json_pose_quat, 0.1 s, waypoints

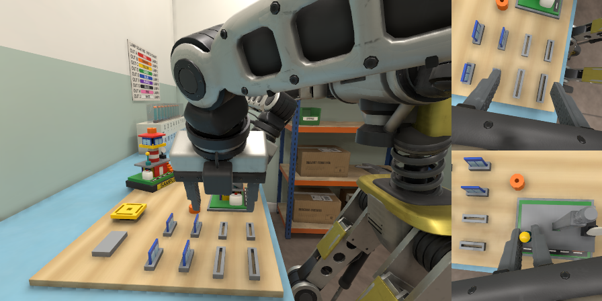R 364 22 82, 48 15 -87, 29 -96 0, 14. L 379 230 123, 1 -50 -87, -100 -3 0, 72. Base. Camera 349 543 274, 8 -97 -22, -100 -8 0
{"right": {"position": [0.364, 0.022, 0.082], "rotation": [0.038, -0.956, -0.141, -0.255], "gripper": 0.014}, "left": {"position": [0.379, 0.230, 0.123], "rotation": [0.181, 0.693, -0.673, 0.184], "gripper": 0.072}, "base": [0.000, 0.000, 0.000]}

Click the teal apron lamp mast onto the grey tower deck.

{"right": {"position": [0.364, 0.020, 0.078], "rotation": [0.038, -0.956, -0.143, -0.255], "gripper": 0.000}, "left": {"rotation": [0.181, 0.693, -0.673, 0.186]}}
